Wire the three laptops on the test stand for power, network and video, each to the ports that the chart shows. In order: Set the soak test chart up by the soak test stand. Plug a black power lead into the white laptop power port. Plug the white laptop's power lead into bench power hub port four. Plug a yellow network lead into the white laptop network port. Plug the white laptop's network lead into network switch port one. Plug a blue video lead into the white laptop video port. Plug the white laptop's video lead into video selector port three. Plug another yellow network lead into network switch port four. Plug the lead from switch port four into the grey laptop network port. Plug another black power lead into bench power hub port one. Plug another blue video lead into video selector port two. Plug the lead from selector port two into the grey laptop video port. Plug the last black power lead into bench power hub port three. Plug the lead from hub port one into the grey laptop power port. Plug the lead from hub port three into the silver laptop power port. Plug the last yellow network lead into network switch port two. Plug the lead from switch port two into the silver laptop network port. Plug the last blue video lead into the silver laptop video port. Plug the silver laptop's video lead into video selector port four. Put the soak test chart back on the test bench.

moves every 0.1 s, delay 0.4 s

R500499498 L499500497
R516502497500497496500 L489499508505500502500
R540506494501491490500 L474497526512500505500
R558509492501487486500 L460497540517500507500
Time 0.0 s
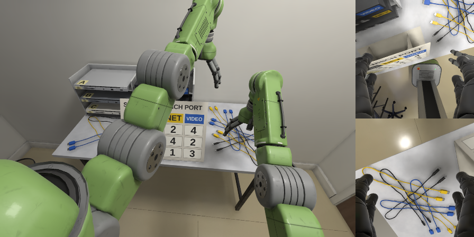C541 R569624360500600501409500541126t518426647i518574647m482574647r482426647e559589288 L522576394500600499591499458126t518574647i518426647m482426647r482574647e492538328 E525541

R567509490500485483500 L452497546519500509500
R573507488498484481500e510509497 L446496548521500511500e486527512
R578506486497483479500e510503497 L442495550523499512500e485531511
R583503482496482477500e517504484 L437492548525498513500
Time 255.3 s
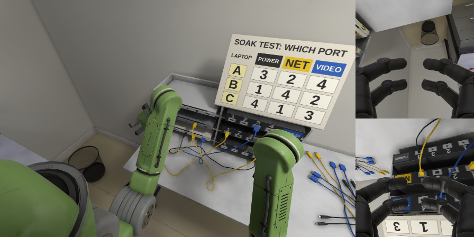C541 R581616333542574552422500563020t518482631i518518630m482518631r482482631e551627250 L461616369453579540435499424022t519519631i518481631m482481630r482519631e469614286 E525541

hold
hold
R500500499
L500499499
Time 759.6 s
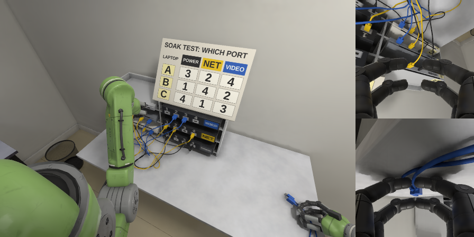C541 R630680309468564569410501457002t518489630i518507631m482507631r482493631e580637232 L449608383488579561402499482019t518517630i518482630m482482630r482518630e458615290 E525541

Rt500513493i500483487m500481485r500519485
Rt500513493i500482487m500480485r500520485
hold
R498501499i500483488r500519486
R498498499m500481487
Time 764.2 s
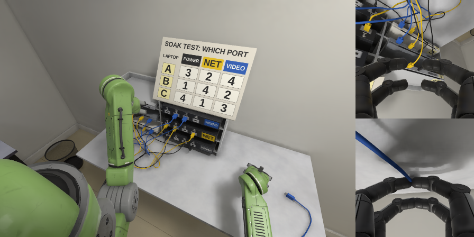C541 R596675345553566553429501571000t519490630i518503630m482505631r482495631e552641236 L449607383488579561402499482019t518517630i518482630m482482630r482518630e458614290 E525541

hold
hold
hold
hold
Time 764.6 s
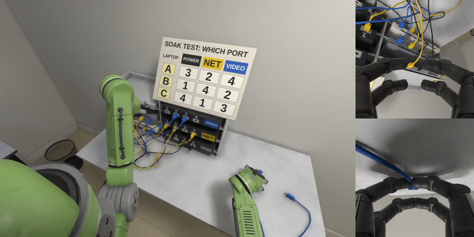C541 R594679344560564549436501577000t519490630i518503630m482505631r482495631e551642237 L449607383488579561402499482019t518517630i518482630m482482630r482518630e458614290 E525541

hold
R501500499
hold
hold
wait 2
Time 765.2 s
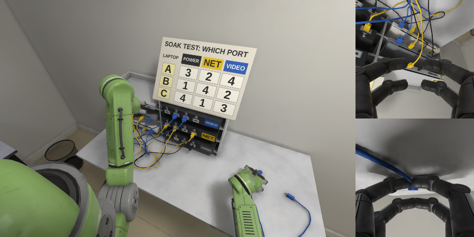C541 R594679344560564549437500577000t519490630i518503630m482505631r482495631e551642237 L449607383488579561402499482019t518517630i518482630m482482630r482518630e458614290 E525541

Rt500510493i500485489m500483488r500517488
Rt500503496i500497495m500495494r500505494
Rt500494500i500512500m500509499r500490499
Rt500490501i500517501m500515500r500485500
Rt500490502i500517502
Rt500495501i500509501m500508501
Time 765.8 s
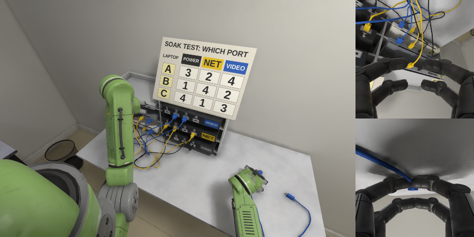C541 R594679344560564549437500577000t519490630i518503630m482505631r482495631e551642237 L449607383488579561402499482019t518517630i518482630m482482630r482518630e458614290 E525541

Rt500498501i500503500
hold
Ri500499500
Rt500500499
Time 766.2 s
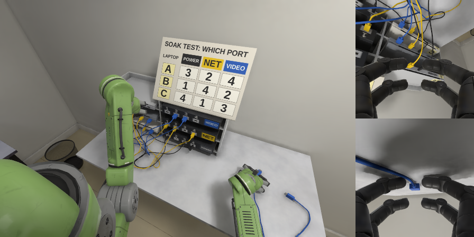C541 R594679344560564549437500577023t519480631i518519631m482519630r482482631e551642237 L449607383488579561402499482019t518517630i518482630m482482630r482518630e458614290 E525541

hold
hold
hold
hold
R500496498
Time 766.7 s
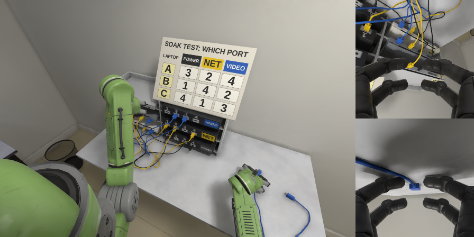C541 R594679344560564549437500577025t519479631i518520631m482520630r482480631e551642237 L449607383488579561402499482019t518517630i518482630m482482630r482518630e458614290 E525541

R500490498
R500482498499500501500
R498475497496500504500
R496469494494500507500
R495463491494500508500
R496469491495500506500
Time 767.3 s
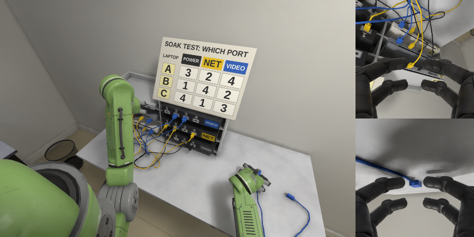C541 R594676344559564549436500577025t519479630i518520631m482520630r482480631e551642237 L449607383488579561402499482019t518517630i518482630m482482630r482518630e458614290 E525541

R498483495
hold
hold
hold
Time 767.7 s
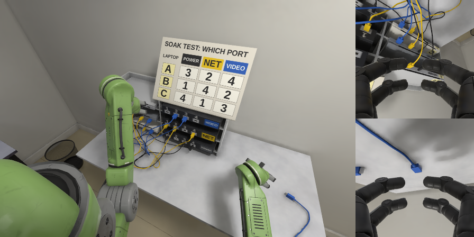C541 R592663341553572544436500577025t519479630i518520631m482520630r482480631e551638239 L449607383488579561402499482019t518517630i518482630m482482630r482518630e458614290 E525541

R503497500 L510499497501501500500t500504500i500496500m500496500r500504500
R507494502 L522500494502503500500
R512490505501501500500 L539501489504505501500r500503500
R515487508 L553503486505507501500
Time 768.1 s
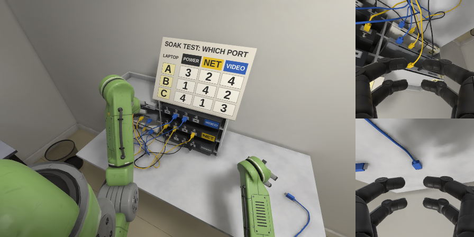C541 R592661340552574543436501577025t519479630i518520631m482520630r482480631e552637241 L449607383488579561402499482019t518517630i518482630m482482630r482518630e458614290 E525541

R517486509 L560503484505508500500
R518485509 L563501483505508500500
R517484509501500499500 L564501484505509500500
R517484509501501499500 L563502485505509500500
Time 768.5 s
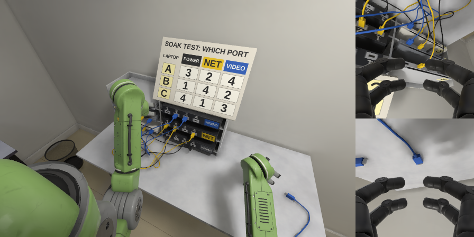C541 R595659342553574543437500577025t519479630i518520631m482520630r482480631e553636243 L458607381490577564401499486026t518521630i518479630m482479630r482521630e461616287 E525541

R517484509 L563501486505509499500
R517484510 L563502485505509499500
R517484510 L563502484506509499500
R518484510501501499500 L564504483506509499500
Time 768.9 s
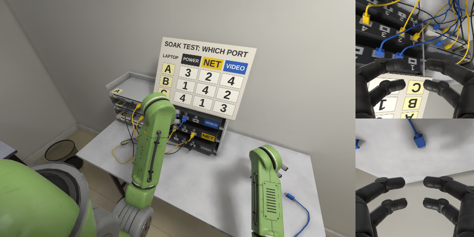C541 R602653346553573543437500578025t519479630i518520631m482520630r482480631e555633249 L485608374497571570400499497027t518521630i518478630m482478630r482522631e468620281 E525541

R518484509 L564504482505509499500
R517484507 L562505482505509498500
R518483497 L556510485503509498500
R520481485500501500500 L549517488501508499500
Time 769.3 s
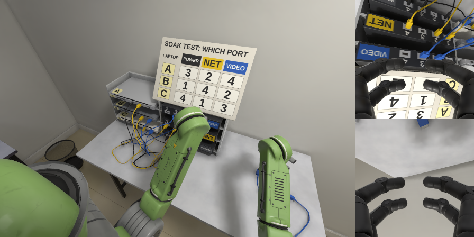C541 R609646351554573543438500578025t519479630i518520631m482520630r482480631e558629255 L512609368507566575400499510027t518521630i518478630m482478630r482522631e474623277 E525541

R522477469500502501500 L539525491497507500500
R522475455499503501500 L530533494494506501500
R523473447498503502500 L526537496492505502500
R524473445498503502500 L525539497492505502500
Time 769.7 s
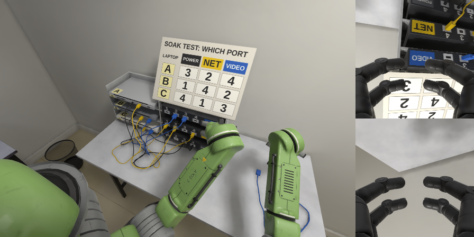C541 R617640353554572542438500579025t519479630i518520631m482520630r482480631e562625260 L539612361517561578402499522027t518521630i518478630m482478630r482522631e481624276 E525541

R525474445498504502500 L526539498492505502500
R525475446498504502500 L526539499492505503500
R525474446498504502500 L526537498492505503500
R525474445498503502500 L526537497491505502500
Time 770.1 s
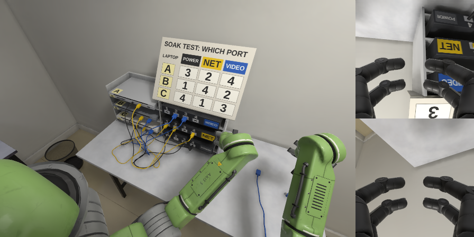C541 R627630336555574540441500581025t519479630i518520631m482520630r482480631e565624253 L554625359522566572405499530027t518521630i518478630m482478630r482522631e486625277 E525541

R523474446498503502500 L525536497492505502500
R521475450498503502500 L522534498493504503500
R515481461498503502500 L516526499495503502500
R509488475 L510516500496503501500
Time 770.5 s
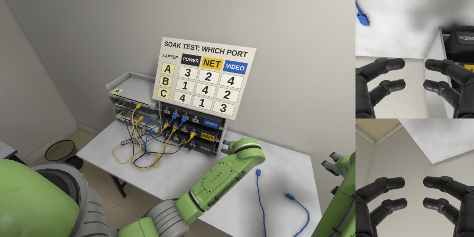C541 R639617310554576536445500584025t519479630i518520631m482520630r482480631e569622245 L568644358523576560407499537027t518521630i518478630m482478630r482522631e491625280 E525541

R503494488 L504507501
hold
L498500500
hold
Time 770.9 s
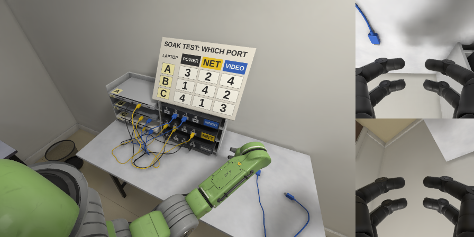C541 R647609292553578532448500586025t519479630i518520631m482520630r482480631e573616239 L577658357523582552409499542027t518521630i518478630m482478630r482522631e497623283 E525541

R499499499
hold
R498499499
hold
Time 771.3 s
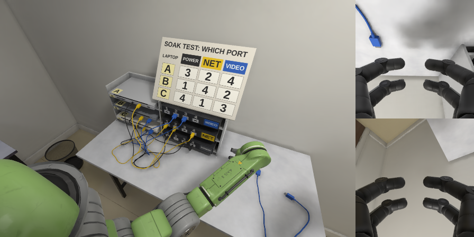C541 R648608290553578532448500586025t519479630i518520631m482520630r482480631e574615238 L578659357523583551410499543027t518521630i518478630m482478630r482522631e498623284 E525541

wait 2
B499496499
B498487498
B496477497
B496474497
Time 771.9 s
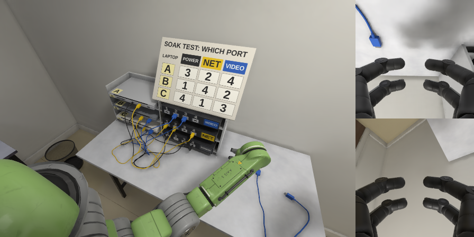C541 R648608290553578532449500586025t519479630i518520631m482520630r482480631e574615238 L578659357523583551410499543027t518521630i518478630m482478630r482522631e498623284 E525541

B497482498
hold
hold
hold
